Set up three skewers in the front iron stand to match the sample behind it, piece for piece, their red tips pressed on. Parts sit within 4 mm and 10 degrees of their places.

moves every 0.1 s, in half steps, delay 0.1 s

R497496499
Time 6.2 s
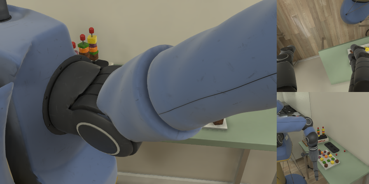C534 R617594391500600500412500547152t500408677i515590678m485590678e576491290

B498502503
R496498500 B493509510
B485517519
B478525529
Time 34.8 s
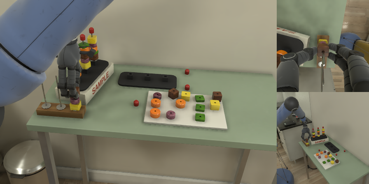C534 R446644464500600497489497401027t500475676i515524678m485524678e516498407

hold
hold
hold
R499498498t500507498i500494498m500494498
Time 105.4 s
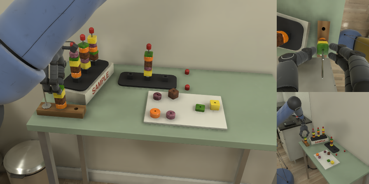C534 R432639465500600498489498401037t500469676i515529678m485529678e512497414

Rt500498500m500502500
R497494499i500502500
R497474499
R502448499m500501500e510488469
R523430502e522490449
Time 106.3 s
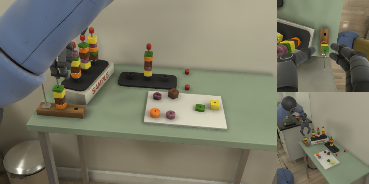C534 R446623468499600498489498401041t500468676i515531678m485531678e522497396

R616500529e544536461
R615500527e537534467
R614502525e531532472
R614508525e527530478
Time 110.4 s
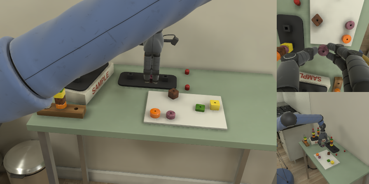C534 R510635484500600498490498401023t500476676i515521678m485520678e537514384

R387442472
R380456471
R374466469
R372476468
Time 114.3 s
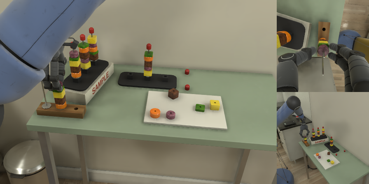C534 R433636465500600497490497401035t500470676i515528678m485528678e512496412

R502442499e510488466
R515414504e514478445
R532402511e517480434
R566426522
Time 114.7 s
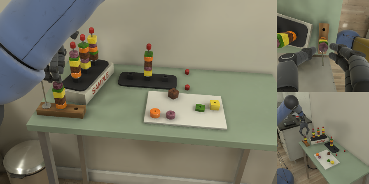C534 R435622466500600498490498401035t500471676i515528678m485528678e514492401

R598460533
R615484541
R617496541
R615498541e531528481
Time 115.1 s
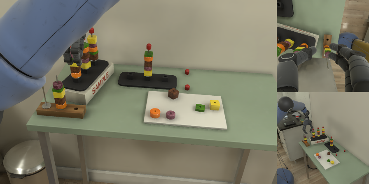C534 R457614474498600497490497401035t500471676i515528678m485528678e523496391

R614498539
R616500538
R616502538
R616506538498500496500e493492503
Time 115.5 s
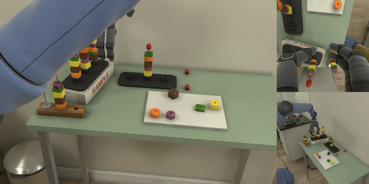C534 R483614483498600497490497401035t500471676i515528678m485528678e528501387

R616510540e484484512
R616512540
R618516539
R617524537
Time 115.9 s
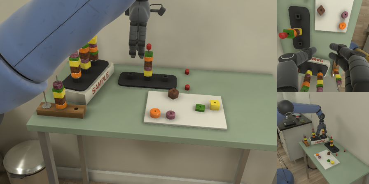C534 R508617492498600496490495401035t500471676i515528678m485528678e526500390

R616530538
R610540536
R605548534
R597564531
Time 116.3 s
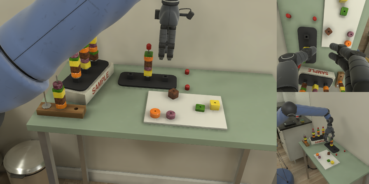C534 R533625501498600495490495401035t500471676i515528678m485528678e526505399

R587578529
R569594520501502497500
R548602512e521570543
R527588505e521562530
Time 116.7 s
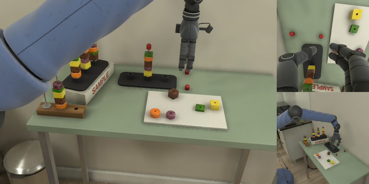C534 R551643507498600495489494401035t500471676i515528678m485528678e529517409

R511564499e516546519
R501532497
R496508497
hold
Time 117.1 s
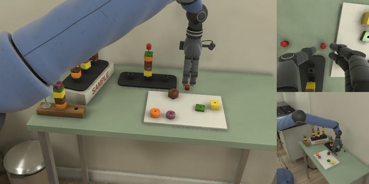C534 R553656507499600495489495401035t500471676i515528678m485528678e531522411

hold
R500518500t500504500i500495500m500496500
R499536498m500495500
R499536498t500504500i500495500m500495500
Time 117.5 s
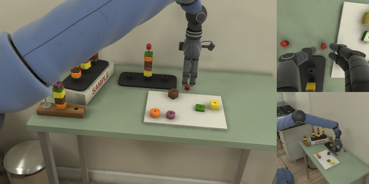C534 R553659508499600495489495401031t500473676i515526678m485527678e531524412

R499526498t500504500i500495500m500495500
R498512496t500501500i500499500m500499500
Rt500503499i500497499m500497499
Rt500507498i500495498m500495498
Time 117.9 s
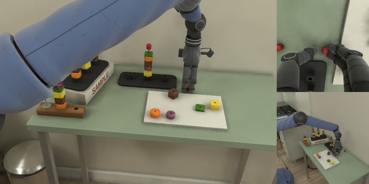C534 R553663508499600496489496401023t500476676i515522678m485522678e532526413

Rt500509498i500493498m500493498
Rt500509497i500493498m500493498
Rt500512496i500489497m500490497
R498492496t500514494i500488496m500488496
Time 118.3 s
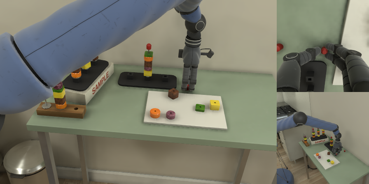C534 R553664508499600496489496401009t500484674i515516676m485516676e532526413

R496468497
R494438496t500514494i500487495m500489496
R479408492t500509497i500490497m500495499
R460392486e486452476
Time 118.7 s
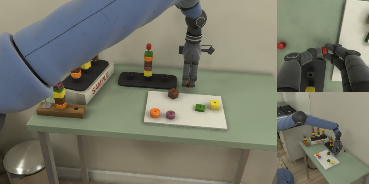C534 R553656507499600496489496401003t500487673i515515677m485511675e530519409

R437394479t500510496i500488495m500495498e486452471
R420408472t500512494i500486494m500493497e487456468
R405426468t500513494e490462469
R394440464t500514494i500485494m500492497e492468473
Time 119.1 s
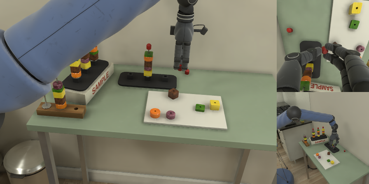C534 R538634502500600497489497401004t500487674i515514677m485512675e529508399

R388452460e493474477
R385462459e494480478
R383468459e495484485
R380474458e493488490
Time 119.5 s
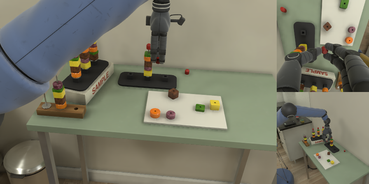C534 R515625494500600497489497401004t500487674i515514677m485512676e527502392

R378480458e494490496
R378486458t500513495i500486495m500493498e492490502
R378490458e490490507
R377494457e488492512
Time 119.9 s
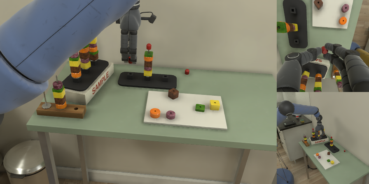C534 R489622485501600496489497401004t500487674i515514677m485512676e525498391

R377494457t500511495i500488495e485490516
R379496456t500510495m500494498e482488522
R380498458t500509496i500489495e478488528
R378498458m500495498e473486533
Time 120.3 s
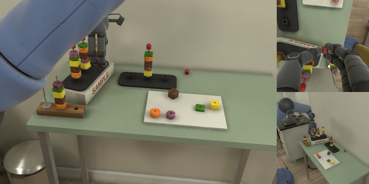C534 R463621476501600496489496401004t500487675i515514677m485512676e519494395

R378498458499498503500t500509496e468484535
R384500458i500490496e469488537
R408506466e488510539
R440510477e508532536
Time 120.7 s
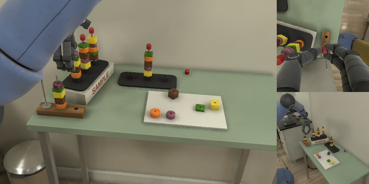C534 R438621468501600496490497401004t500486675i515514677m485512676e511490404

R470508488e517530521
hold
hold
hold
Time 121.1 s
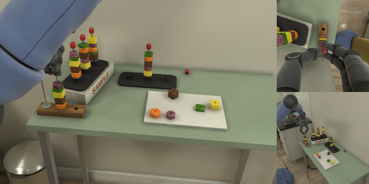C534 R433623466500600496490496401005t500486675i515514677m485512676e512493406

hold
R497500504493500503500
R499504507488500508500m500496499
R500510504492500506500
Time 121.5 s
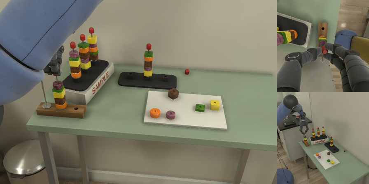C534 R433623466498600492490492401005t500486675i515514677m485512676e513494408

R500514500
R496514497
R496514497t500508497
R496514497
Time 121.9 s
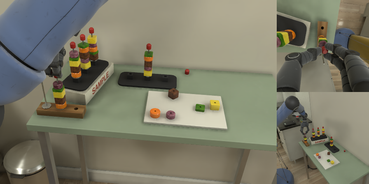C534 R433627467496599490490490401005t500486675i515514677m485513677e513496410

R497512499
R499512498
hold
Rt500509496i500491497m500494498
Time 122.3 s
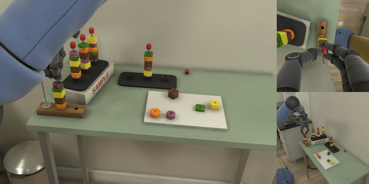C534 R433628467496599490490490401004t500487674i515514677m485512676e513496410

hold
R499508498i500490497m500493498
R499502498t500510496
R498492496t500511495i500489496m500492497
R496486497
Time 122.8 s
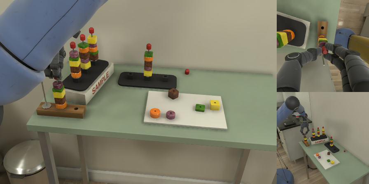C534 R433627467496599490490489401004t500487674i515515677m485512676e513496410

R496480497t500511495
R496482497m500493497
hold
hold
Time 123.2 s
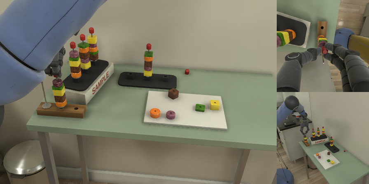C534 R433625467496599490490490401004t500486674i515514677m485512676e513495408

hold
R497480499
R499462498e503494483
R507448497e507492472
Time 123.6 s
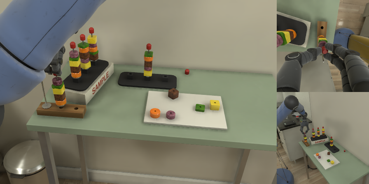C534 R433621467496599490490490401004t500486674i515514677m485512676e513494406

R520448495e512492465
R542462495e523502460
R566480499499500498500e532516460
R584490509e536524463
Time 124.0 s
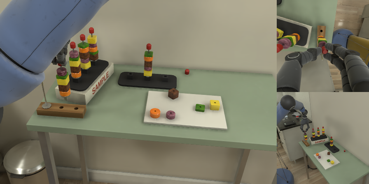C534 R442613466496599490490490401004t500486674i515514677m485512676e518494397

R592494520
R589496537
R580498555
R568498572
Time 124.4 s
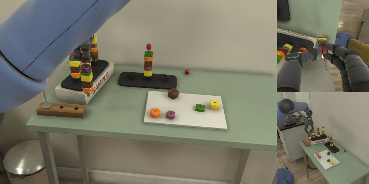C534 R462613475495599490490489401004t500486674i515514677m485512676e523497393

R561496582
R557496586e479502548
R553498588
R553498588
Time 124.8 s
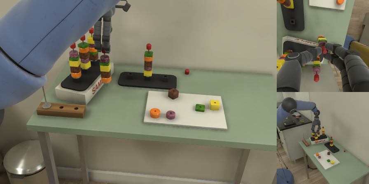C534 R475613494495599489490489401005t500486674i515514677m485512676e518497403

R551496589
R550496587
R550498587
R546498578
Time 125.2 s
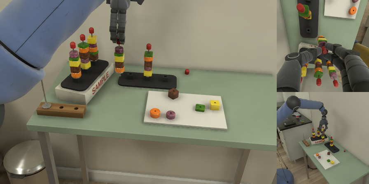C534 R487613513496599489490489401005t500486674i515514677m485513676e509496415

R539500568
R528504549e484520545
R516506530
R506512513
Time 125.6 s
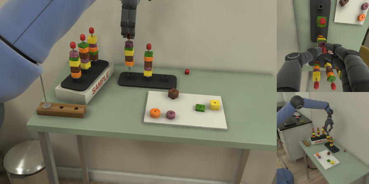C534 R494615525496599489490489401005t500486674i515514677m485512676e505498424

R499514503502502499500
R497514499
R497512499
R496506497
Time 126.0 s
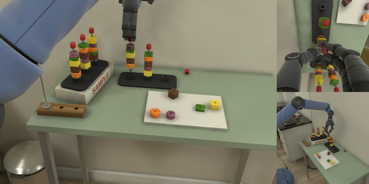C534 R494619525496599490489489401005t500486674i515514677m485513676e506500425

hold
hold
hold
hold
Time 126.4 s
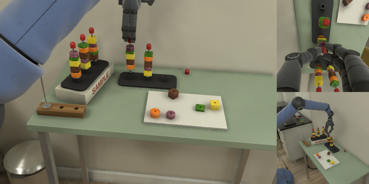C534 R494619525496599490489490401005t500486674i515514677m485513676e506500425

R497502495
R496508491
R497512493
R498512496
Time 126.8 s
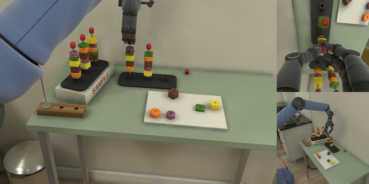C534 R494621524496599490489490401005t500486674i515514677m485513676e507501425

R499506498
hold
R496496497
hold
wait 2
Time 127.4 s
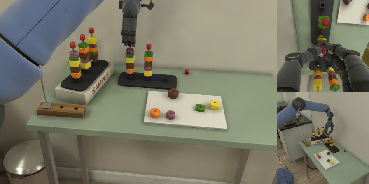C534 R494623524496599490489490401005t500486674i515514677m485513676e507502425

R500504500
R501512502
R501516502
R499514498
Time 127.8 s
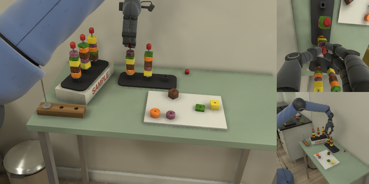C534 R494625525496599490489489401004t500487674i515514677m485512676e508503427

R498508496
hold
R499508498
hold
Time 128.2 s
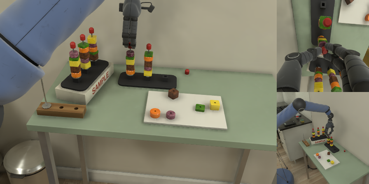C534 R494625525496599490489490401004t500487674i515514677m485512675e507504427

R498510496t500509496i500491497m500494498
Rt500503499i500497499m500498500
Rt500499500i500501500m500501500
Rt500498500i500502500m500502500
Rt500497500i500503500m500504500
Rt500496500i500504500m500504500
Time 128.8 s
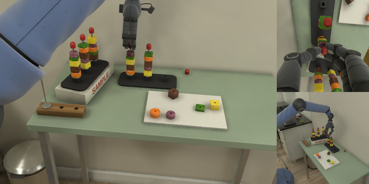C534 R494627525496599490489489401010t500484674i515517677m485515675e508504427

R496494497t500487501i500512500m500513501
Rt500488502i500511501m500514503
Rm500509502
Rt500496501
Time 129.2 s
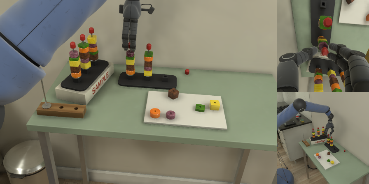C534 R494627525496599490489490401034t500472676i515528678m485528678e508504427

R499492498
R499466498
R505440491500498500500m500501500
R534436464502488499500
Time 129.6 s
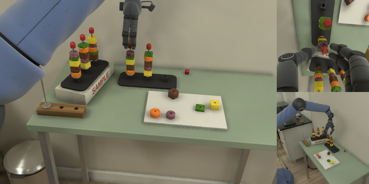C534 R495621525496599490490490401036t500470676i515529678m485528678e507501425

R569450436504476498500e529480440
R590476419504468498500e543492428
R597502416504462498500e546500429
R594522418503458496500e545506432
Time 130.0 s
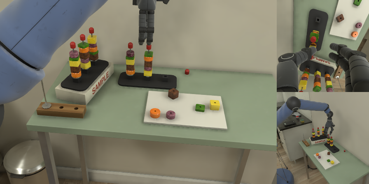C534 R513615509499600493513493401037t500470676i515529678m485529678e516497407

R591536421503456496500e547516436
R581558428504456498500
R571580435504456498500
R552600451504458498500
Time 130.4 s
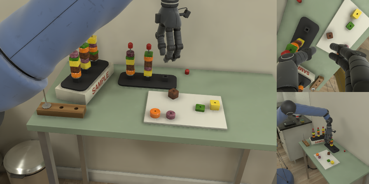C534 R532629493501600496545496411037t500470676i515529678m485529678e527502392

R532608469504466498500
R515594484502476499500
R503568492502486499500
R497534495502494499500
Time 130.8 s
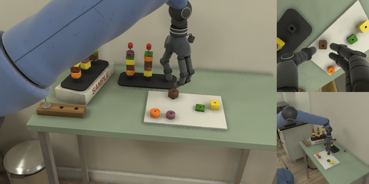C534 R537649489502600497562497422037t500470676i515529678m485529678e533511393

R498508496502498499500
hold
hold
R496518497
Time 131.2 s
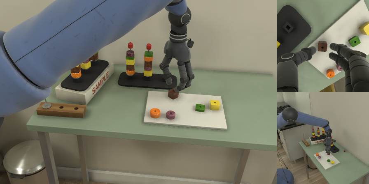C534 R537651489502600498563497422037t500470676i515529678m485529678e533512392

R496536495
R498538496
R499528498
R496514497
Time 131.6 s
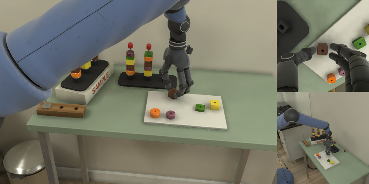C534 R537659489502600497563497422037t500470676i515529678m485529678e535516395

hold
hold
hold
Rt500504500i500496500m500497500
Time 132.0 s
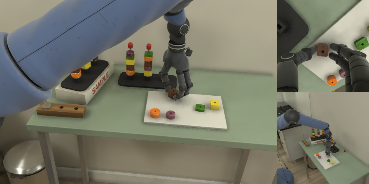C534 R537660489502600498563497422037t500470676i515529678m485529678e535516395

Rt500505500i500495500m500496500
Ri500495500m500496500
Rt500505500i500495500m500496500
R499492498t500501500i500499500m500500501
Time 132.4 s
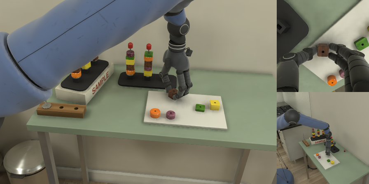C534 R537660489502600498563497422029t500474677i515525678m485526678e535516395

R497470499t500506498i500496498m500497499
R492440497t500512496i500491497m500492497e498484486
R479410492t500515494i500488496m500489496e491468476
R463394491500502500500t500514495
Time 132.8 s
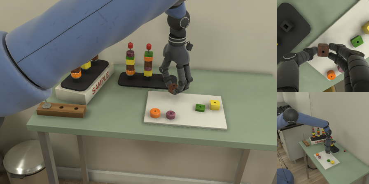C534 R535648488502600498562497422027t500475676i515525678m485525678e534511390

R437396488500508500500t500514495i500488496m500489497
R415408485498514501500
R402426480498518501500
R393442480498520501500
